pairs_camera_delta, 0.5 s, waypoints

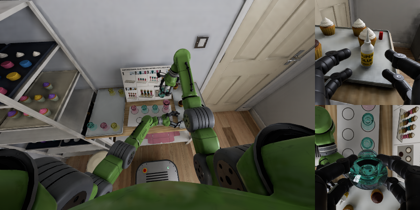R 42 -95 716, -31 54 78, -9 -83 54, 26, tips 19 -21 146, 18 21 146, -18 22 146, -18 -21 146. L 168 109 829, 95 -5 32, 22 82 -53, 52, tips 18 34 147, 18 -34 147, -18 -34 147, -18 33 147. Base. Camera 811, 0 -55 -84

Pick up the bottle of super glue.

R: position x=-1 y=+1 z=-1 rotation rx=+0.0 ry=-0.1 rz=+0.0 grip=-14 thumb thumb_x=-1 thumb_y=+11 thumb_z=-4 index index_x=+0 index_y=-16 index_z=-5 middle middle_x=+0 middle_y=-19 middle_z=-6 ring ring_x=+0 ring_y=+19 ring_z=-7 | L: position x=+50 y=+1 z=+25 rotation rx=-0.1 ry=-0.1 rz=-0.2 grip=+1 index index_x=+0 index_y=-1 index_z=+0 middle middle_x=+0 middle_y=+0 middle_z=+0 ring ring_x=+0 ring_y=+0 ring_z=+0 | base forward=+0 left=+0 turn_left=+0.0
